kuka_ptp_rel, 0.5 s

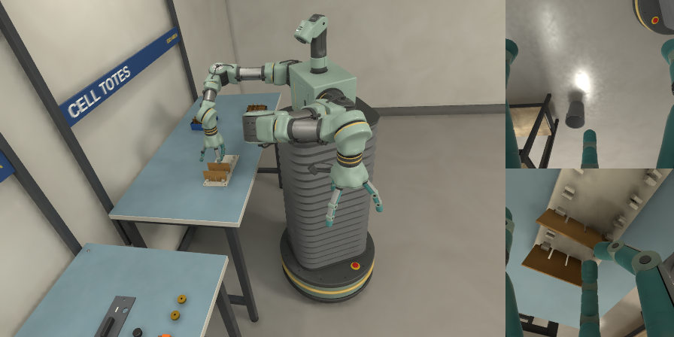R joints 96 27 -108 100 -113 88 73, 493 -114 90, 0 0 -100, -89 45 0, 60, tips 0 -87 145, 12 7 146, -12 7 146. L joints 107 19 68 110 26 124 93, 195 578 302, 0 0 -100, 0 -100 0, 142, tips 0 82 147, 71 -41 147, -71 -41 147. Torso joints 401. Base. Camera 515 1156 934, -11 -80 -59, -96 24 -14

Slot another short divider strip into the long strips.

R: PTP_REL {A1 0.00, A2 0.32, A3 -0.07, A4 0.17, A5 -0.04, A6 -0.07, A7 -0.12}
R: GRIP(60.5)
